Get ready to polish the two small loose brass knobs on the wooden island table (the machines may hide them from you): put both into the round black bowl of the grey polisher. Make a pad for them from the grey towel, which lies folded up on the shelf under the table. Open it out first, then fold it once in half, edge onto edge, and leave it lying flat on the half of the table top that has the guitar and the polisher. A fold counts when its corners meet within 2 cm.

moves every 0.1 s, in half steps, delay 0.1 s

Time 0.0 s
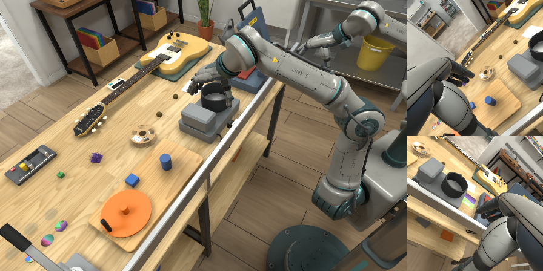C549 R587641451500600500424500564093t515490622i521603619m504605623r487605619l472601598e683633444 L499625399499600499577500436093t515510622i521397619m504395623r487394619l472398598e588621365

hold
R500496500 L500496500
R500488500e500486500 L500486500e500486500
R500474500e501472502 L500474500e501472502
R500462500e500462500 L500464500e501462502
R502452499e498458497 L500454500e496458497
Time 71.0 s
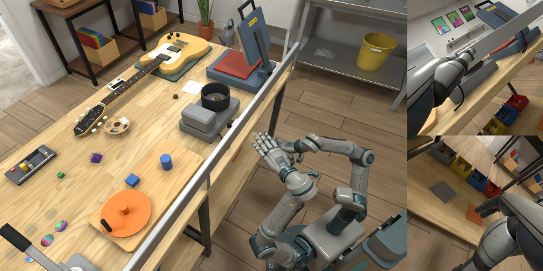C549 R588782451500600500424500564093t515490622i524603619m506605623r492532579l482532571e684774444 L555716407483578560536561430027t555396575i527360592m504349596r483358592l460380581e545774340

R500540500e500540500 L500540500e500540500
R500538500e500540500 L500538500e502538499
R500534500e498538499 L500534500e505536503
R500528500e496536495 L500528500e511532507
R500516500e497522497 L501518502e507520504
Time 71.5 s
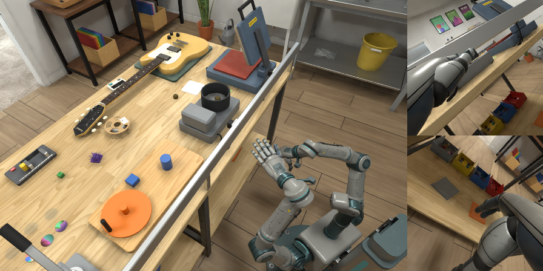C549 R587793451500600500423500564093t515490622i524603619m506605623r492532579l482532571e684787444 L555727407483578560537561430027t555396575i527360592m504349596r483358592l460380581e546786341

R500508500e499508498 Le502508499
hold
hold
hold
L478504496499488498500
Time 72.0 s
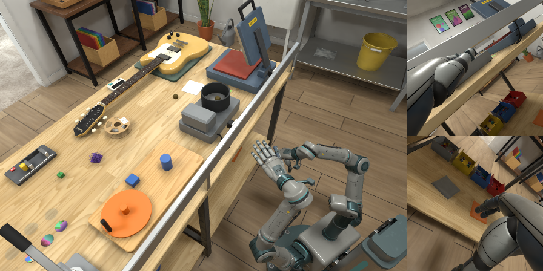C549 R587795451500600500423500564093t515490622i524603619m506605623r492532579l482532571e683788444 L555728407483578560536561430027t555396575i527360592m504349596r483358592l460380581e546787341

L456504492499478498500e496504501
L448504488500474500500e494504508
L450506488498474501500e495504506
L452504485498474501500e498502499
L453504483499474498500
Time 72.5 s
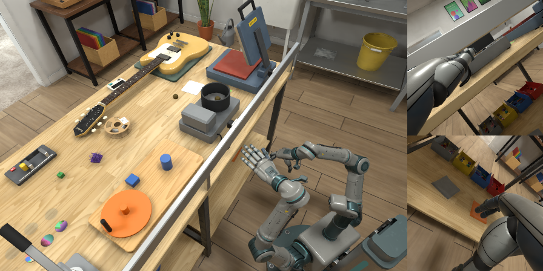C549 R587795451500600500424500564093t515490622i524603619m506605623r492532579l482532571e683788444 L543730404472579554551560438027t555396575i527360592m504349596r483358592l460380581e545788342

L455504482499472498500
L455504482498474501500
L453506491498478501500
L450506500498482501500
L447508505498482501500
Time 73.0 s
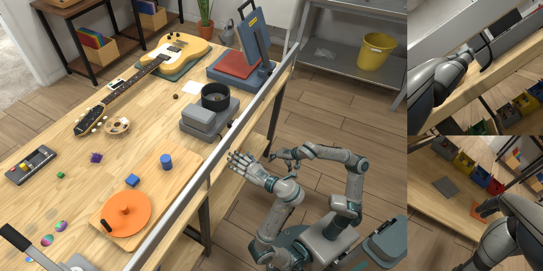C549 R587795451500600500424500564093t515490622i524603619m506605623r492532579l482532571e683788444 L530731400461580546564559451027t555396575i527360592m504349596r483358592l460380581e545788340

L447508505499482498500e489506514
L447508505499482498500
L450508507500484500500
L452502513501490504500
L452500521504494507500
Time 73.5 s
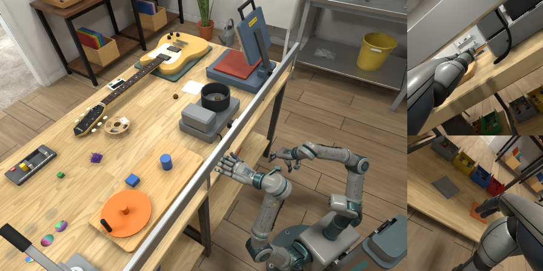C549 R587795451500600500424500564093t515490622i524603619m506605623r492532579l482532571e684788444 L514732402455580539571559462027t555396575i527360592m504349596r483358592l460380581e543789343

L453498525505496509500
L453498525505498509500
L455496524507498508500
L455496524507496508500e488512514
L452492527507498510500e489512518
